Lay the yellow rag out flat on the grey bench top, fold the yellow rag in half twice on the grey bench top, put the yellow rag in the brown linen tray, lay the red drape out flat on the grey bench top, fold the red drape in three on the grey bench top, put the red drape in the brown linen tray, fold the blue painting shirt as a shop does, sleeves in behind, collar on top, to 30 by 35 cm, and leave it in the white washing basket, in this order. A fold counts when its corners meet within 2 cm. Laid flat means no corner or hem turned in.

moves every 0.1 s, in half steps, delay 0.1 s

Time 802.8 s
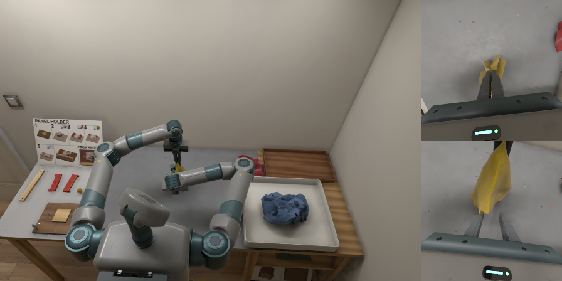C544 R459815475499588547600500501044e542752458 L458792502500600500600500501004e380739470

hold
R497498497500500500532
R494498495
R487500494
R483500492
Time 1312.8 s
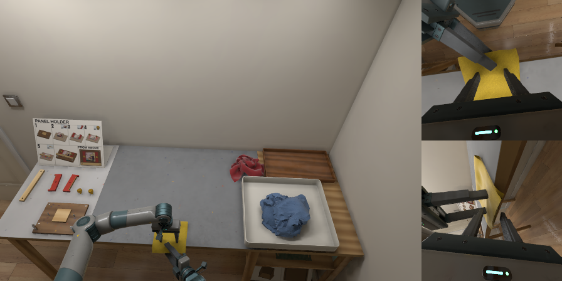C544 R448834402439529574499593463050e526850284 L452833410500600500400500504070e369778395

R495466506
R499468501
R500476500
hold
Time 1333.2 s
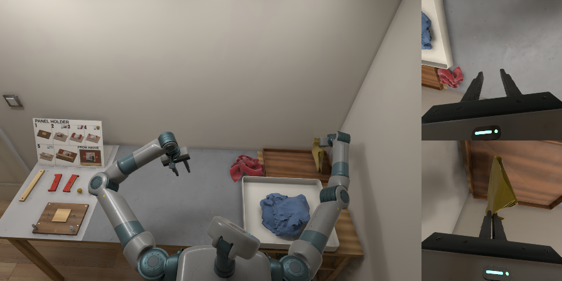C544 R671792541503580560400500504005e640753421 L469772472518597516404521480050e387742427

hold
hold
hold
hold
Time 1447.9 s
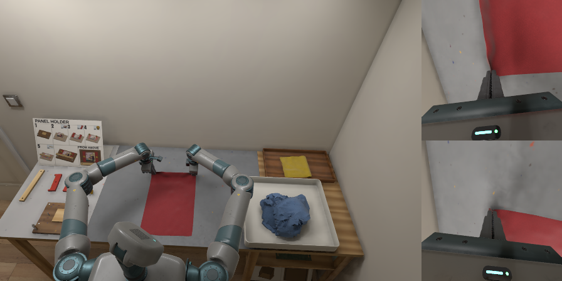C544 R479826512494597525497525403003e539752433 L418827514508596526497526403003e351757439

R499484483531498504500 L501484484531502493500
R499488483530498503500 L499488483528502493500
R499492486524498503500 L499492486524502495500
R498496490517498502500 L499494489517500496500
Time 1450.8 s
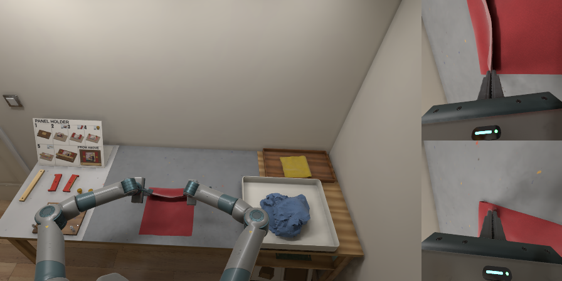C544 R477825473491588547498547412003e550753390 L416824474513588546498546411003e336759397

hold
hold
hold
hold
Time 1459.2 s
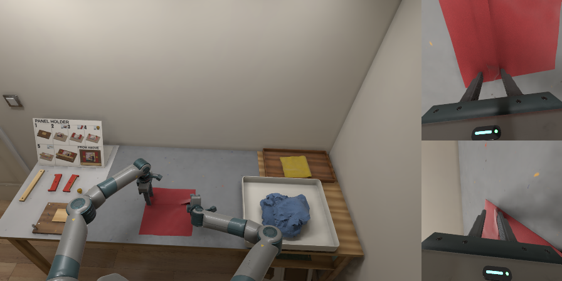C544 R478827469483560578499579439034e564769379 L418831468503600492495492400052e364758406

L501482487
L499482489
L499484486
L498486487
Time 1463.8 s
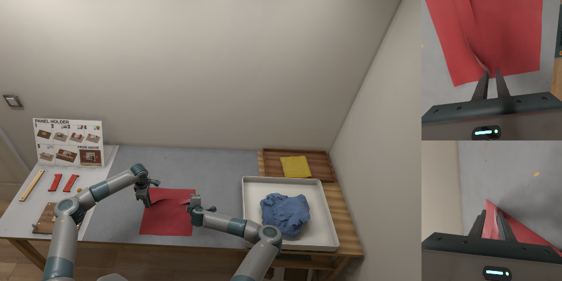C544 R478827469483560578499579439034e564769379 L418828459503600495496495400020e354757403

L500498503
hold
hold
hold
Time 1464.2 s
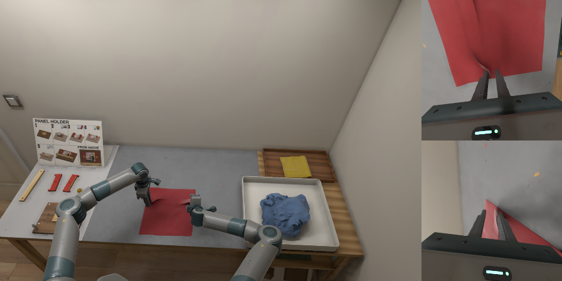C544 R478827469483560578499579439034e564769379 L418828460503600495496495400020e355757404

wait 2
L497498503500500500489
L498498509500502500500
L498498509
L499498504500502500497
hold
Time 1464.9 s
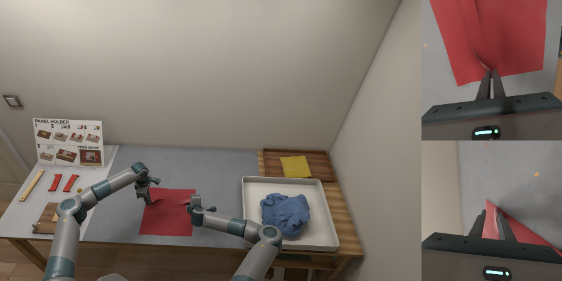C544 R478827469483560578499579439034e564769379 L418828461503600495495495400008e356757404

L499498499500500500506
hold
hold
hold
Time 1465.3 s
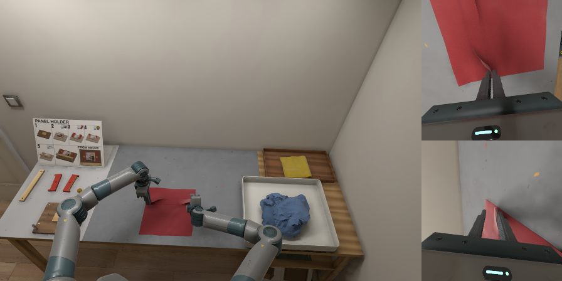C544 R478827469483560578499579439034e564769379 L418828462503600495495495400006e356757404

hold
L501498499500500500495
L503498500
hold
hold
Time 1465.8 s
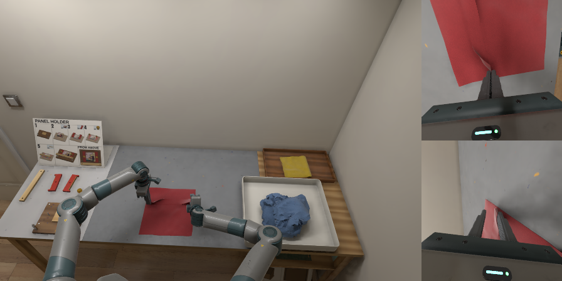C544 R478827469483560578499579439034e564769379 L418828462503600495495495400002e357757404

L500498500
hold
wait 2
R499498499496500499518
R499496501490500499500
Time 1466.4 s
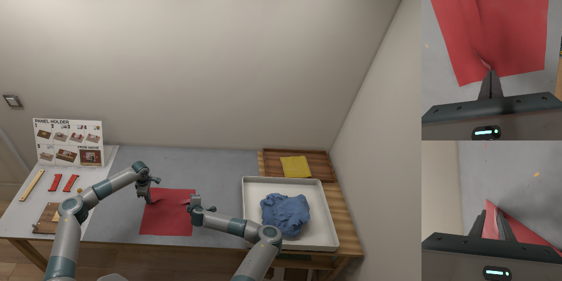C544 R478826469483560578499579439050e564768379 L419828462503600495495495400002e357757404

R499500501477502498500
R499500504470502497500
R497498506464502497500
R499496504464502497500
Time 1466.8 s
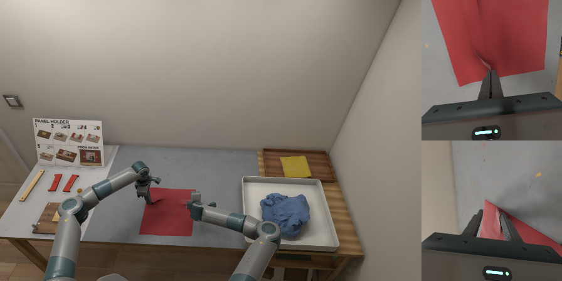C544 R478827470484571569499570428051e561762382 L418828462503600495495495400002e357757404

R499494501462504498500
R499496499463504496500
R497500497463504496500
R498504496463504496500
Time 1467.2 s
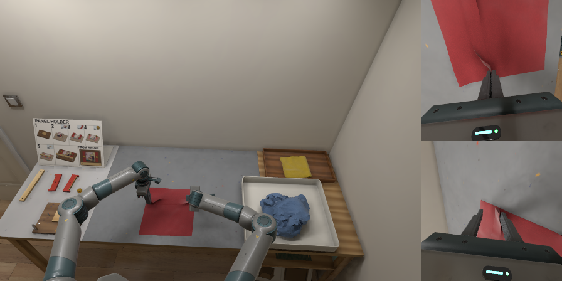C544 R478826470486582555498556417052e558757385 L418828462503600495495495400002e357757404

R498508496463502496500
R498510496464502495500
R498512496463502493500 L500498497
R498510496463502493500
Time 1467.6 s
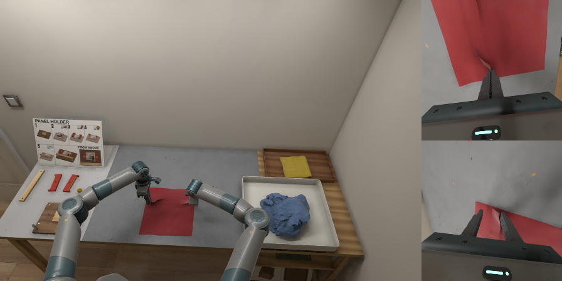C544 R478829470490593535498535406052e548753391 L418828462503600495495495400002e357757404

R498508496464502495500
R501508496464502495500
R500508494464502495500
R500510494466502493500
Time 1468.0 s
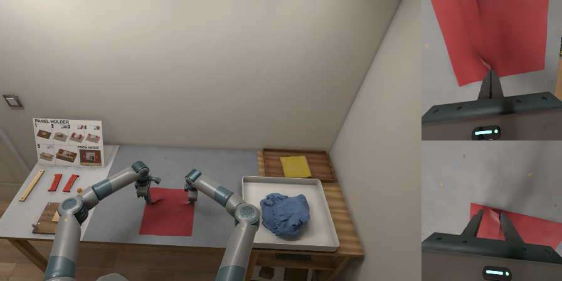C544 R478830470493599515498515401052e538753395 L418828462503600495495495400002e357757404

R497506494471500496500
R497504494479500497500
hold
hold
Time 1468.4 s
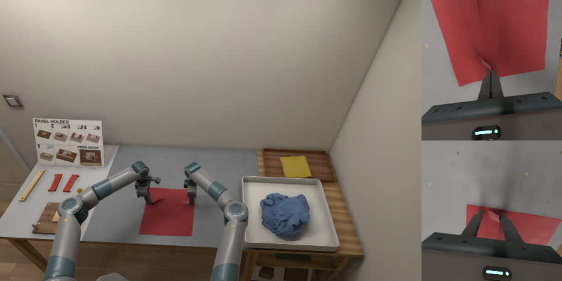C544 R477832469495600501498501400052e528754398 L418828462503600495495495400002e357757404

hold
hold
hold
R503500497500500500494
R503502497497500500500
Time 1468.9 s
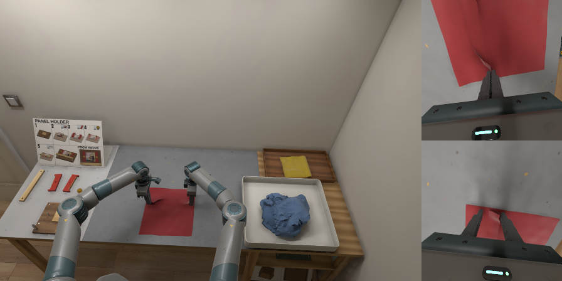C544 R478832469495600500498500400052e528754398 L418828462503600495495495400002e357757404

R507504495496502499500
R507504493494502500500
R507504490
R505502486497500500500
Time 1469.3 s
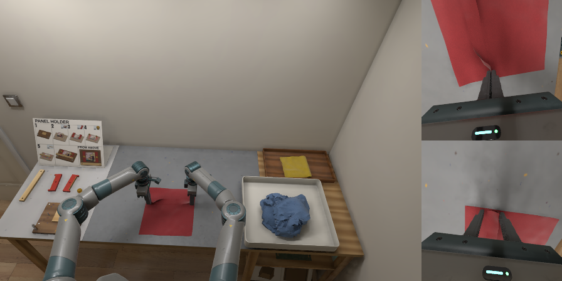C544 R478832469495600498497498400046e527754398 L418828462503600495495495400002e357757404

R502500486
hold
R501500493
hold
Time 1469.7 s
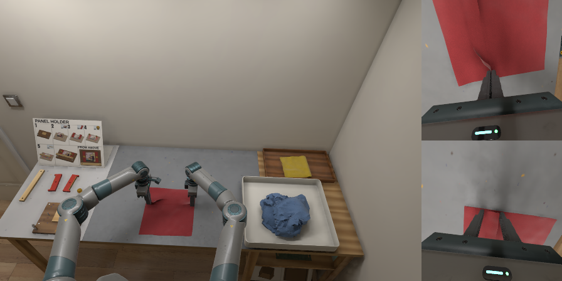C544 R479833467495600497497497400046e528754398 L418828462503600495495495400002e357757404

hold
hold
R501498496
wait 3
R500498492501500496500
R498498487503500494500
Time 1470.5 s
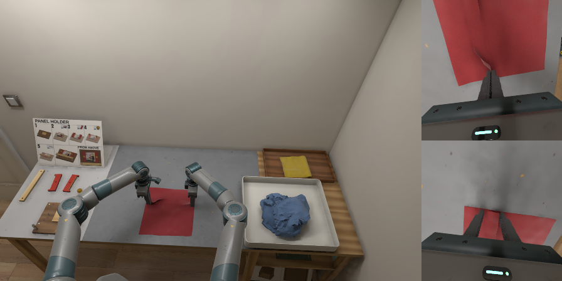C544 R479833467495600497497497400046e529754398 L418828462503600495495495400002e357757404

hold
hold
hold
hold
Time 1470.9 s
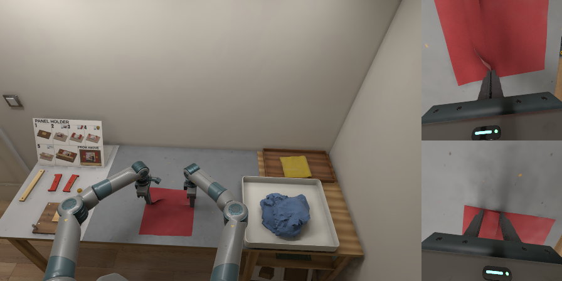C544 R479833466498600498497498400046e529754398 L418828462503600495495495400002e357757404

hold
hold
R498498496
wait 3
R500496500501500499490
R500496500500500497490
R500496500500500497497
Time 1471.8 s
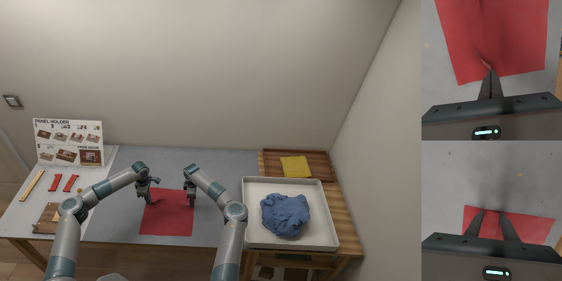C544 R478833466498600498497498400036e529754398 L418828462503600495495495400002e357757404

hold
hold
hold
hold
R501498499504500501500
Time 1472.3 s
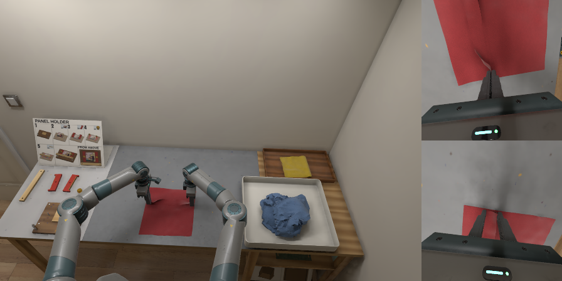C544 R478833466499600498497498400033e528753398 L418828462503600495495495400002e357757404

R501496499507500501500
R503496500514500499500
R503494500518500501500
R503494500523500499500e538488488
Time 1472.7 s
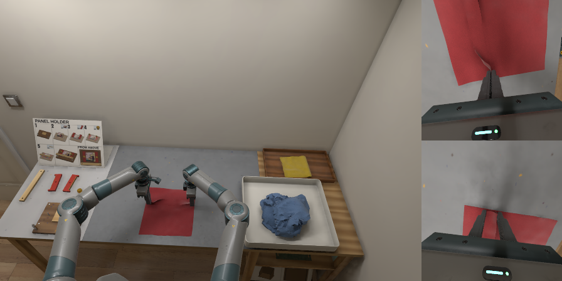C544 R479833466499600504497504400033e532753397 L418828462503600495495495400002e357757404

R504492501524500500500
R503492500524500500500
R503492500524500500500
R499492499524500500500
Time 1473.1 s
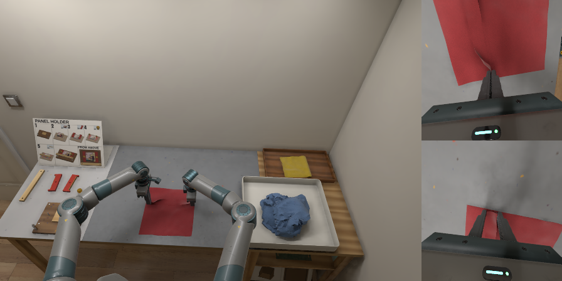C544 R479832467499599516497516401033e537751395 L418828462503600495495495400002e357757404

R499492499524500500500
R499492499524500500500
R499492499523500499500
R499492499523500499500
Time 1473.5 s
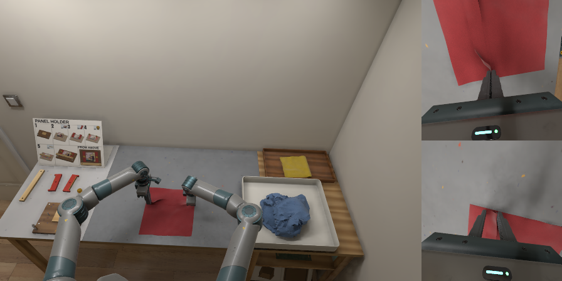C544 R479831467500596530497530404033e543750393 L418828462503600495495495400002e357757404

R500492500523500499500
R500492500524500500500
R500492500524500500500
R500494500525500499500
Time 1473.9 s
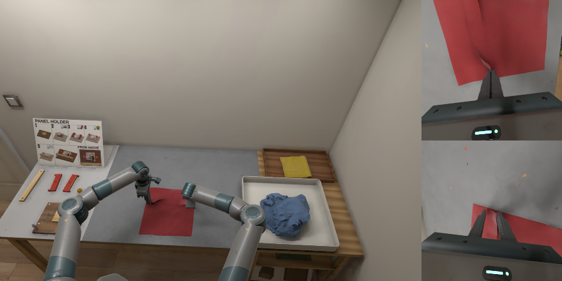C544 R479830467500590543497543410033e548750391 L418828462503600495495495400002e357757404

R499494499523500499500
R499494499520500499500
R498494496514500499500
hold
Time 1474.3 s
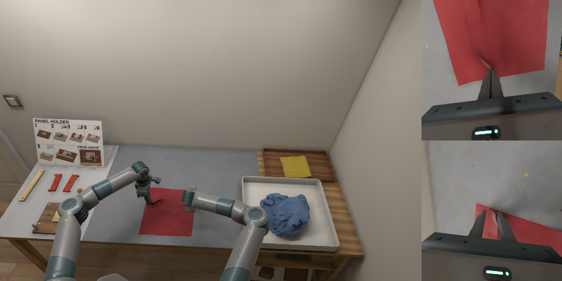C544 R479829467501585553498553415033e550751390 L418828462503600495495495400002e357757404

hold
hold
hold
L499496499501500499500
L497492497503500497500
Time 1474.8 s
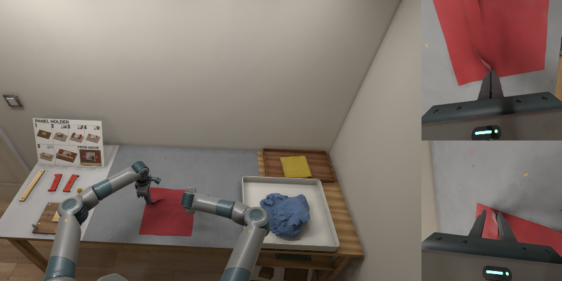C544 R479829467501584555498555416033e550751390 L418828462503600495495495400002e357757404

L496486499505498494500
L496480499507498493500
L494476500507498493500
L494474500505500491500
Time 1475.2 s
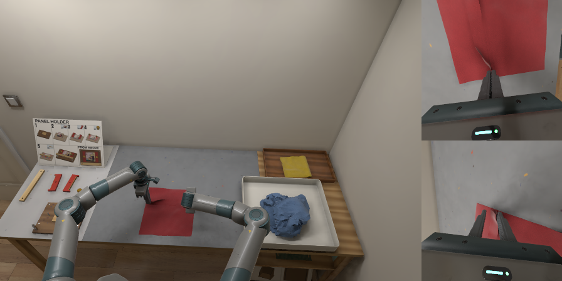C544 R479829467501584555498555416033e550751390 L418826462506600497496498400002e354756404

L493472502505500491500
L493472502505500491500
L493472502505500491500
L493472502504500493500
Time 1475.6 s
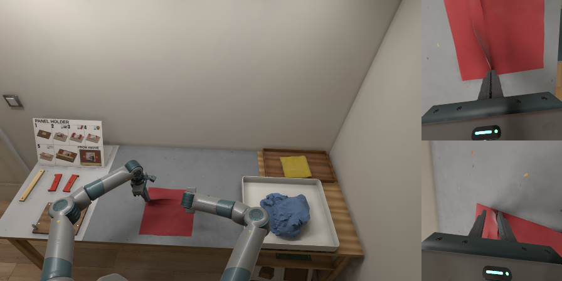C544 R479829467501584555498555416033e550751390 L417821463511599501496501400002e348755402

L494474503504500493500
L493474505505500494500
L493476507505500494500
L495476509505500494500
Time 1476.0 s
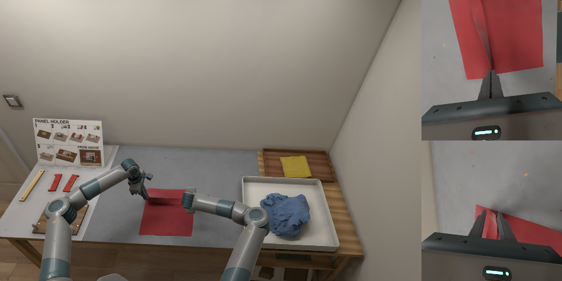C544 R479829467501584555498555416033e550751390 L416818464515599503496504400002e345754401

L496480507
L496484504503500497500
hold
L499494499501500499500
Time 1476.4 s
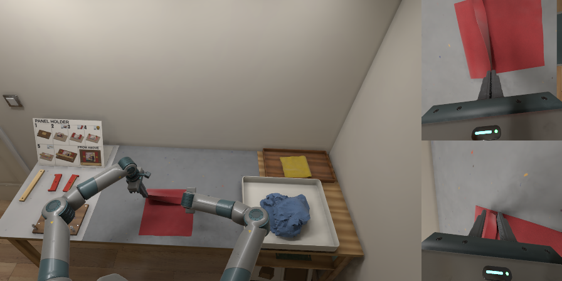C544 R479829467501584555498555416033e550751390 L415815465517598505496505400002e344753401

hold
hold
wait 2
L500494500
L500490503
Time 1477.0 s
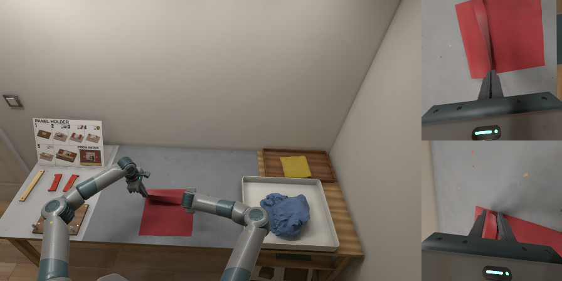C544 R479829467501584555498555416033e550751390 L415815465518598505496506400002e344753401

L502486507
L502482510
L501480511
L501478511
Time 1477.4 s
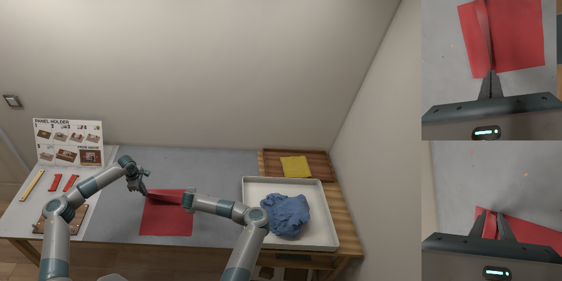C544 R479829467501584555498555416033e550751390 L415813467518598505496506400002e345752401

L502478513
L502478513
L502478513
L503478511
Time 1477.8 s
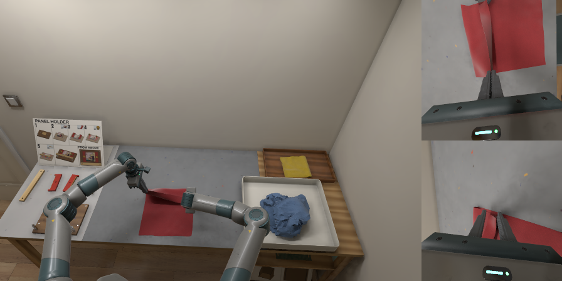C544 R479829467501584555498555416033e550751390 L415810469518598505496506400002e347750402

L503482508
L502486504
hold
L500494500
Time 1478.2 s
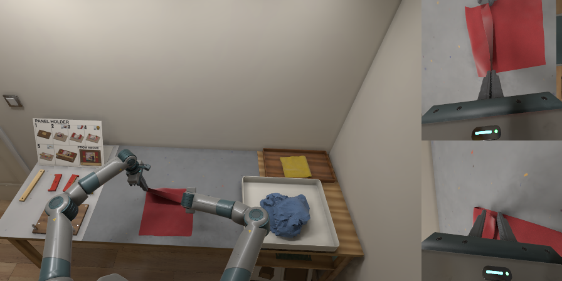C544 R479829467501584555498555416033e550751390 L416807471518598505496506400002e349749402

hold
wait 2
R499496499496498502523
R496494502492498503500
R492490503485496508500e489486506
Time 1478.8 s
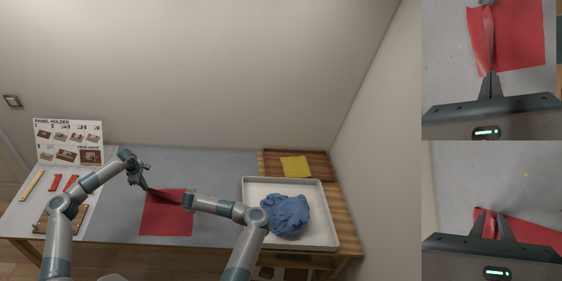C544 R479829467500584554498554416049e550751390 L416807471518598505496506400002e349749403

R487494505476496511500
R482490508472494513500
R478486507472494513500
R473488506471494511500
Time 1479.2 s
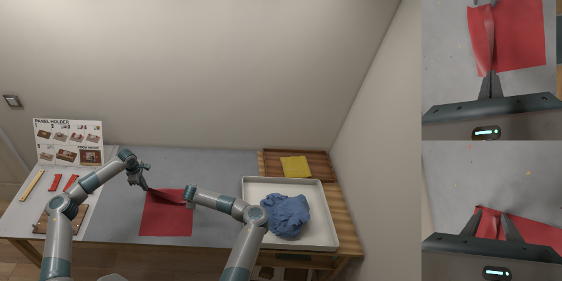C544 R477828469494590542497542409056e548749391 L416807471518598505496506400002e349749403

R472490504471496511500
R468494503471496511500
R463494499472498510500
R460496499473498508500
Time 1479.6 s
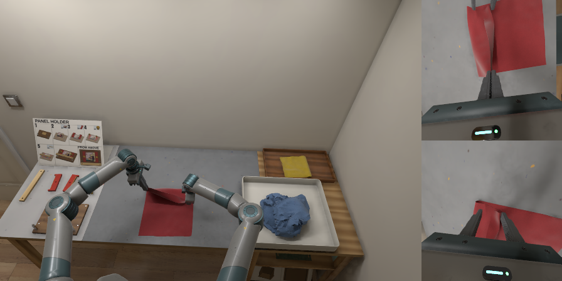C544 R473827470488595529497529404056e543749393 L416807471518598505496506400002e349749403

R459496498475498507500
R462500498475500504500
R467502497475500504500
R477512493473500503500
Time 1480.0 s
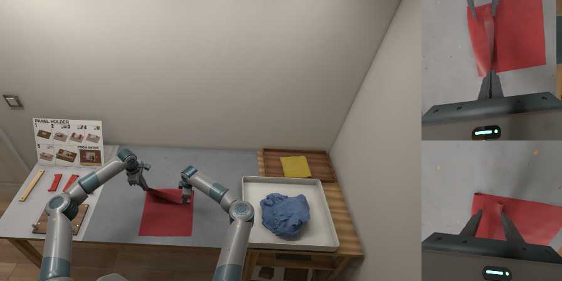C544 R466827470484598512497512401056e531751397 L416807471518598505496506400002e349749403

R485520489476500503500
R492522488482500502500
R497516492489500501500
R501510493
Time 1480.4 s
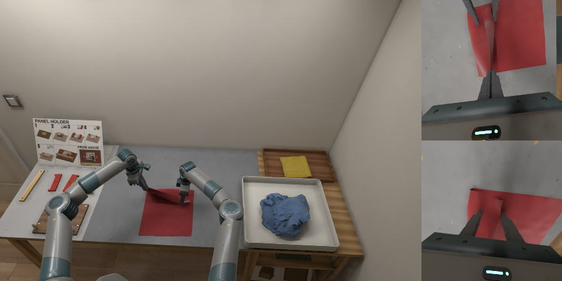C544 R463830469482598499497499400056e523754399 L416807471518598505496506400002e349749403

hold
hold
hold
hold
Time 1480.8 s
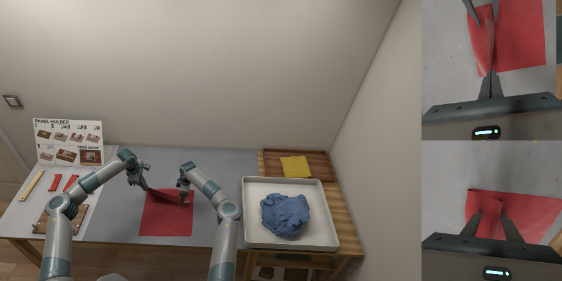C544 R463831468482598498497497400056e523754399 L416807471518598505496506400002e349749402

hold
hold
R501498499
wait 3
R501498493
R502498489
R503498481497500500500 L501500499
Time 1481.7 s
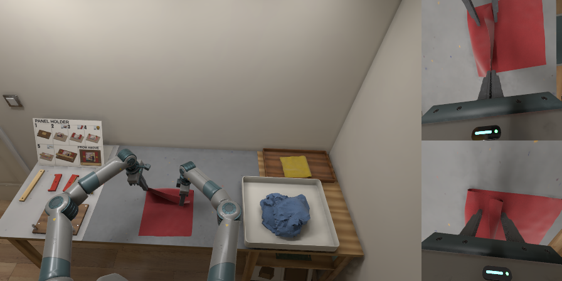C544 R463831468483598498497497400056e523754399 L416807471518598505496506400002e349749402

R504498474
R504498471
R503496470497500500500 L501500496499500499500
R501492472 L503502494
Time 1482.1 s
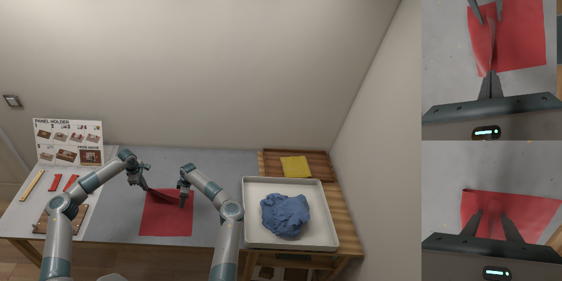C544 R464831465483598497497496400056e526754399 L416808471518598505496506400002e349749403

R499490472 L502504491498500496500
R499488472 L504508490500500494500
R501486472 L504512487501500493500
R502486474 L503516484502500491500
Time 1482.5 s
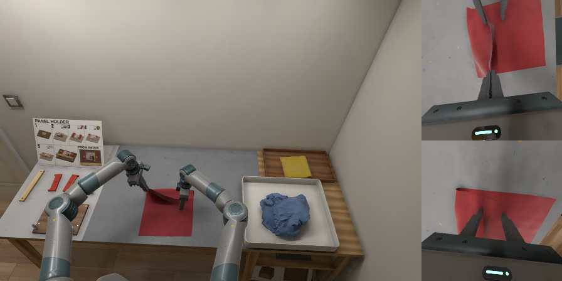C544 R464830461483598496497495400056e529753398 L416809470520598504496505400002e348750402

R502488477 L502518483504500490500
R501490482 L502520483505500491500
R501492484 L501520484504500493500
R501496484 L501518484504498493500
